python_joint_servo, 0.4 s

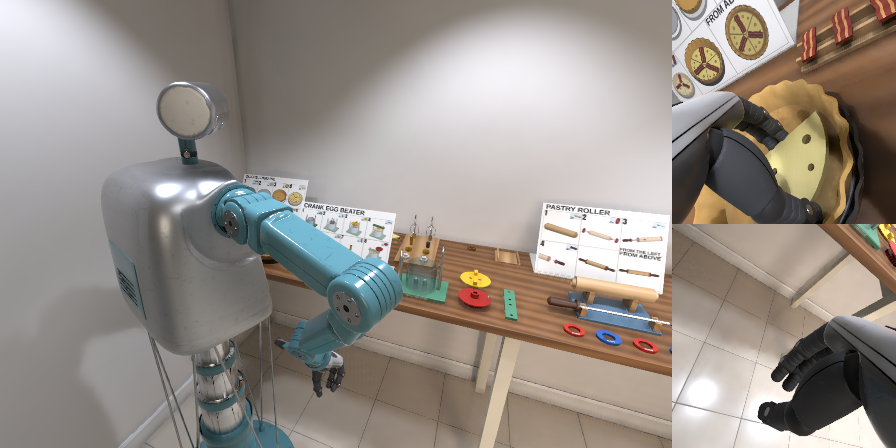R joints 0 86 -82 131 -29 -49 110, 129 -348 859, -18 0 -98, 98 0 -18, 24, tips 15 27 125, 21 67 126, 4 67 125. L joints 32 35 -46 86 7 -83 88, 501 331 887, 0 0 -100, -63 -78 0, 69, tips 15 -5 125, 21 -89 126, 4 -89 125. Torso joints 437. Base. Camera -312 -807 1585, 67 63 -38, 68 -73 -1
right.servo_j([-0.003, 1.494, -1.426, 2.278, -0.509, -0.849, 1.913])
right.gripper.move(0.024)
right.move_thumb(0.015, 0.027, 0.125)
right.move_index(0.021, 0.067, 0.126)
right.move_middle(0.004, 0.067, 0.125)
left.servo_j([0.560, 0.608, -0.806, 1.503, 0.130, -1.457, 1.543])
left.gripper.move(0.069)
left.move_thumb(0.015, -0.005, 0.125)
left.move_index(0.021, -0.089, 0.126)
left.move_middle(0.004, -0.089, 0.125)
torso.move(0.437)
base.move(0.000, 0.000, 0.000)

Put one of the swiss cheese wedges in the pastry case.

right.move_thumb(0.015, 0.028, 0.124)
right.move_middle(0.004, 0.066, 0.125)
left.servo_j([0.559, 0.609, -0.805, 1.504, 0.131, -1.457, 1.543])
left.gripper.move(0.070)
left.move_thumb(0.015, -0.004, 0.125)
left.move_index(0.021, -0.090, 0.126)
left.move_middle(0.004, -0.090, 0.125)
